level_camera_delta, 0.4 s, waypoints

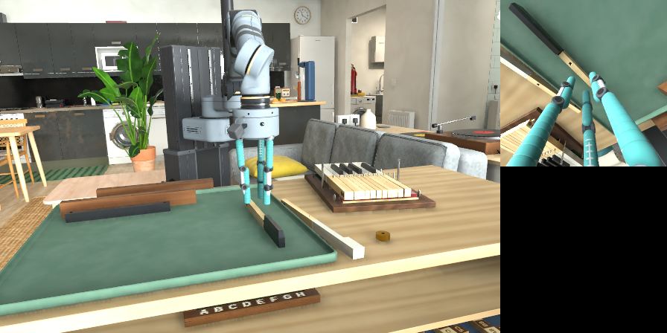R 9 245 809, 0 100 0, -97 0 -24, 36. Base. Camera 303, -1 21 98, 100 4 0

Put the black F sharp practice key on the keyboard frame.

R500522498499500499500 B500500500
